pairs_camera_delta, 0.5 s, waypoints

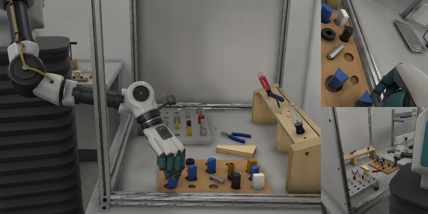R 28 179 985, 0 95 32, 69 23 -69, 2, tips 16 34 123, 17 57 124, 6 44 71, -10 40 63, -21 39 57. Base. Camera 1315, -1 -95 -32

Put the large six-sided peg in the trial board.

position x=-1 y=-19 z=-6 grip=-2 thumb thumb_x=-1 thumb_y=+2 thumb_z=+1 index index_x=-1 index_y=+0 index_z=+2 middle middle_x=+0 middle_y=+0 middle_z=+3 ring ring_x=+0 ring_y=+0 ring_z=+3 little little_x=+0 little_y=+0 little_z=+3 | base forward=+0 left=+0 turn_left=+0.0
